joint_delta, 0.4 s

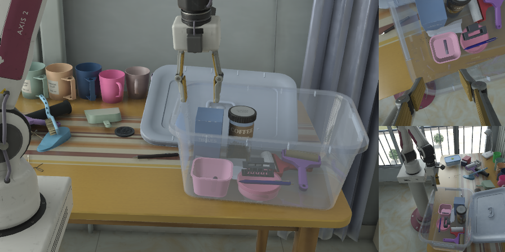R joints 52 15 107 1 51 135, 316 -378 291, 9 -10 -99, -14 -99 8, 64. Camera -799 -334 779, 89 -2 -46, 0 -100 4

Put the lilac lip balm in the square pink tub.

R500470531498505501537
